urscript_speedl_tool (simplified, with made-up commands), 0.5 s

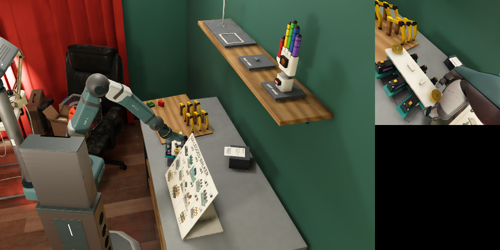R -60 1141 1376, -7 100 6, 96 5 26, 37, tips 15 11 125, 15 82 126, 6 44 74. Base. Camera 1258, 0 58 81, 100 0 0

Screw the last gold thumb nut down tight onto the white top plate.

speedl(in_tool([0.001, -0.010, -0.003, 0.13, -0.07, -0.10]), a=5)
rq_move(127)
set_thumb([0.001, -0.010, 0.000])
set_index([0.000, 0.011, 0.000])
set_middle([0.000, 0.000, 0.000])
set_base([0.000, 0.000, 0.000])
